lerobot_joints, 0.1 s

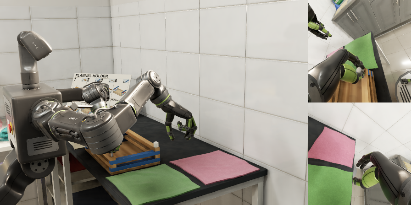R joints 119 83 -97 121 -107 86 -124, 424 -392 178, 0 1 -100, 94 -35 -1, 34, tips 15 22 124, 24 71 126, 6 72 125, -10 40 66, -21 39 59. L joints 88 -2 -81 118 65 -74 49, 251 -178 104, 0 0 -100, -30 95 0, 7, tips 14 -34 124, 23 -52 124, 7 -62 125, -10 -43 55, -22 -42 51. Torso joints 304. Base. Camera -204 -1356 549, 47 86 -21, 87 -49 -3
{"right_j1.pos": 118.8, "right_j2.pos": 82.9, "right_j3.pos": -97.3, "right_j4.pos": 120.6, "right_j5.pos": -106.9, "right_j6.pos": 86.3, "right_j7.pos": -123.8, "right_grip.pos": 36, "right_thumb_x.pos": 15.2, "right_thumb_y.pos": 22.3, "right_thumb_z.pos": 124.4, "right_index_x.pos": 23.7, "right_index_y.pos": 71.4, "right_index_z.pos": 125.6, "right_middle_x.pos": 6.2, "right_middle_y.pos": 71.7, "right_middle_z.pos": 125.0, "right_ring_x.pos": -9.6, "right_ring_y.pos": 40.3, "right_ring_z.pos": 65.6, "right_little_x.pos": -21.5, "right_little_y.pos": 38.7, "right_little_z.pos": 59.2, "left_j1.pos": 87.7, "left_j2.pos": -1.6, "left_j3.pos": -81.0, "left_j4.pos": 117.8, "left_j5.pos": 64.8, "left_j6.pos": -73.7, "left_j7.pos": 48.9, "left_grip.pos": 8, "left_thumb_x.pos": 14.1, "left_thumb_y.pos": -34.4, "left_thumb_z.pos": 123.7, "left_index_x.pos": 23.0, "left_index_y.pos": -52.3, "left_index_z.pos": 124.4, "left_middle_x.pos": 6.9, "left_middle_y.pos": -61.5, "left_middle_z.pos": 124.9, "left_ring_x.pos": -9.9, "left_ring_y.pos": -42.7, "left_ring_z.pos": 55.5, "left_little_x.pos": -21.8, "left_little_y.pos": -41.9, "left_little_z.pos": 50.8, "t1.pos": 303.7, "forward.pos": 0.0, "left.pos": 0.0, "turn_left.pos": 0.0}

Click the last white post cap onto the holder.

{"right_j1.pos": 118.8, "right_j2.pos": 82.8, "right_j3.pos": -97.2, "right_j4.pos": 120.6, "right_j5.pos": -106.8, "right_j6.pos": 86.4, "right_j7.pos": -123.8, "right_grip.pos": 35, "right_thumb_x.pos": 15.1, "right_thumb_y.pos": 22.6, "right_thumb_z.pos": 124.4, "right_index_x.pos": 23.4, "right_index_y.pos": 71.7, "right_index_z.pos": 124.8, "right_middle_x.pos": 6.2, "right_middle_y.pos": 71.6, "right_middle_z.pos": 124.9, "right_ring_x.pos": -9.7, "right_ring_y.pos": 40.2, "right_ring_z.pos": 65.6, "right_little_x.pos": -21.2, "right_little_y.pos": 39.0, "right_little_z.pos": 58.4, "left_j1.pos": 88.4, "left_j2.pos": -1.4, "left_j3.pos": -81.5, "left_j4.pos": 117.7, "left_j5.pos": 65.1, "left_j6.pos": -72.9, "left_j7.pos": 49.1, "left_grip.pos": 0, "left_thumb_x.pos": 15.1, "left_thumb_y.pos": -47.8, "left_thumb_z.pos": 119.7, "left_index_x.pos": 23.0, "left_index_y.pos": -51.3, "left_index_z.pos": 123.6, "left_middle_x.pos": 6.2, "left_middle_y.pos": -48.7, "left_middle_z.pos": 119.4, "left_ring_x.pos": -10.1, "left_ring_y.pos": -42.1, "left_ring_z.pos": 56.0, "left_little_x.pos": -21.4, "left_little_y.pos": -41.9, "left_little_z.pos": 50.8, "t1.pos": 303.5, "forward.pos": 0.0, "left.pos": 0.0, "turn_left.pos": 0.0}
